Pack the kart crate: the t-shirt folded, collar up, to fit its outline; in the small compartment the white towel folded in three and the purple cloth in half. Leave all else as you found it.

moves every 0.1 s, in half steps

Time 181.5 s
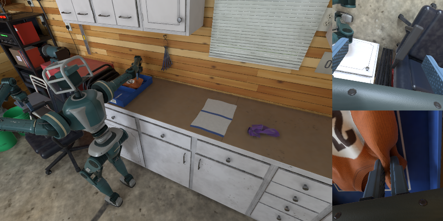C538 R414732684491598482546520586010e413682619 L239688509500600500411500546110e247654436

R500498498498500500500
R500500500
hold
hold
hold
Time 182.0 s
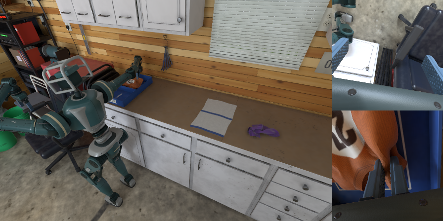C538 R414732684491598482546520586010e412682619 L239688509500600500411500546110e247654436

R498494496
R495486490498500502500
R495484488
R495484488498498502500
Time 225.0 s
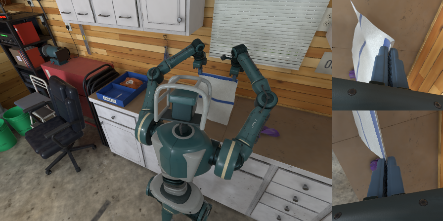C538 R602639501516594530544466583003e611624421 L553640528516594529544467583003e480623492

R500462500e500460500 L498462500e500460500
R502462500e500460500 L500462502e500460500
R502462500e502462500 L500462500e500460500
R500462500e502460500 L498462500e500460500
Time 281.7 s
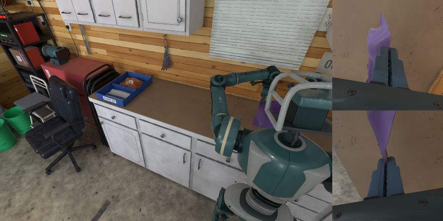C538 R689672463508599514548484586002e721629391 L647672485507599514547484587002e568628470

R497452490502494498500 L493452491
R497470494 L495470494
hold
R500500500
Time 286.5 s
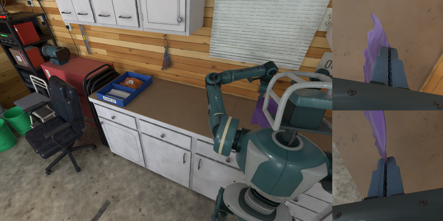C538 R687664459510598518546479586002e721626387 L641664484510598519546479586002e560625470

B500508500
B500510500
B500511500
B500512500
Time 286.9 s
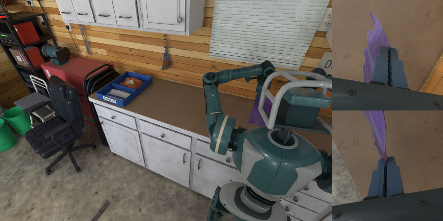C538 R684664461510598518546479586002e717626389 L637664486510598519546479586002e557625472

B499513500
B499514500
B500514500
B500515500
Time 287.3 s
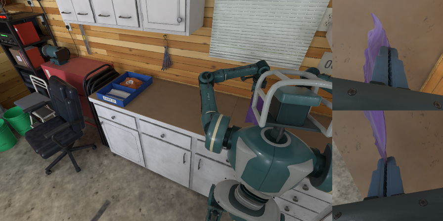C538 R678664463510598518546479586002e712626391 L632664488510598519546479586002e551625475

B500517500
B500519500
B500519500
B499520500
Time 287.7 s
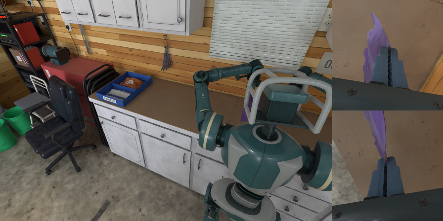C538 R671664467510598518546479586002e705626395 L625664492510598519546479586002e544625478

R502500500 B499521500
B500522499
B500523500
B500523500
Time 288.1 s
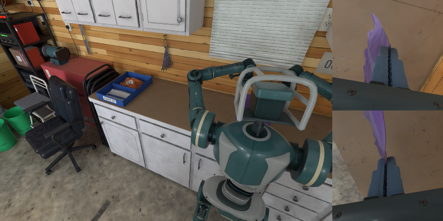C538 R663664471510598518546479586002e697626399 L616664496510598519546479586002e536625483

B500524500
B500526500
B499527500
B499527500
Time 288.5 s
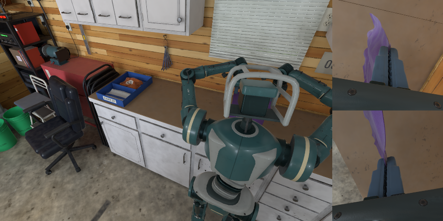C538 R653664476510598518546479586002e687626404 L606664501510598519546479586002e526625488

B499528500
B500529500
B500530499
B500531499
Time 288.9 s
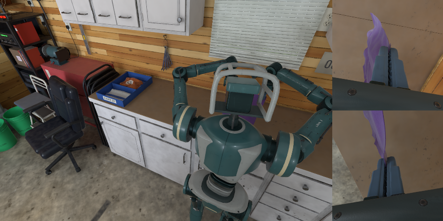C538 R642664482510598518547479586002e676626410 L595664507510598519546479586002e515625493

B499531500
B499532500
B500533500
B500533500
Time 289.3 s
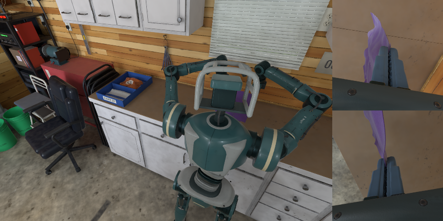C538 R630664488510598518547479586002e663626416 L583664513510598519546479586002e503625500

B499534500
B499535500
B500535500
B500536500
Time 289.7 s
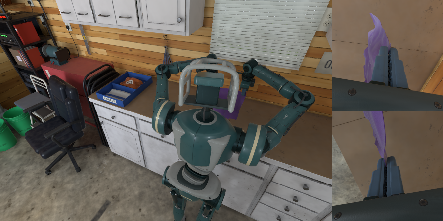C538 R616664495510598518547479586002e650626423 L569664520510598519546479586002e489625506

B499536500
B499537500
B500538500
B500538500
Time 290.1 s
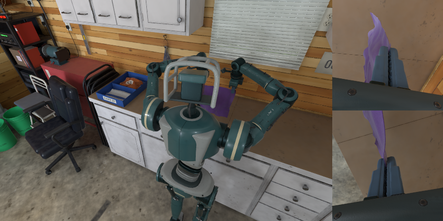C538 R602664502510598518547479586002e635626430 L555664527510598519546479586002e475625514

B499538500
B499539499
B499539499
B500540500
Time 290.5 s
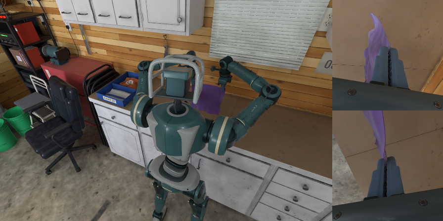C538 R589664508510598518547479586002e620626437 L542664534510598519546479586002e460625521

B500540500
B499540500
B499540500
B499541500
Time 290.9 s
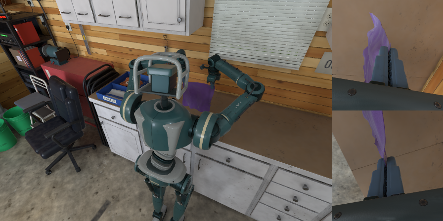C538 R571664517510598518547479586002e605626445 L525664543510598519546479586002e444625529

B500541500
B500542500
B499541500
B499541499
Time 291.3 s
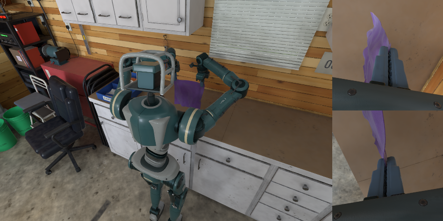C538 R555664526510598518547479586002e589626454 L509664551510598519546479586002e428625537

B499542499
B500542500
B500542500
B499541500
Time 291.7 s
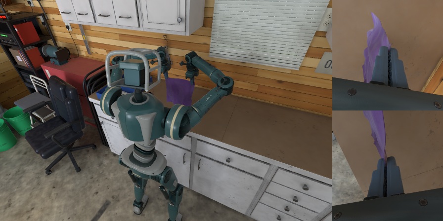C538 R539664534510598518547479586002e572626462 L493664559510598519546479586002e412625546

B499542500
B499542500
B500542500
B500541500
